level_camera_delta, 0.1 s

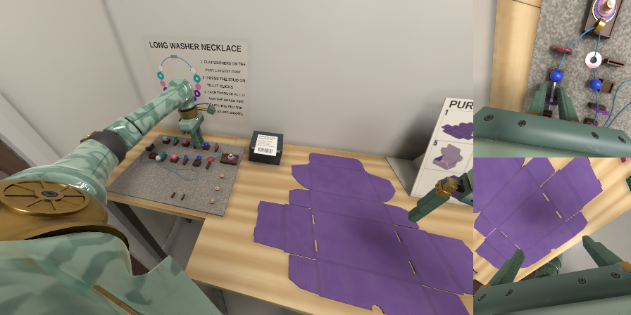R 366 278 120, 0 100 0, 79 0 -62, 110. L -154 427 567, 14 99 -3, -23 0 -97, 22. Base. Head 38 42. Camera 453, 0 67 74, 100 0 0

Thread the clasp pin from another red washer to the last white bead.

R500500500 L508501497501500506491 B500500500
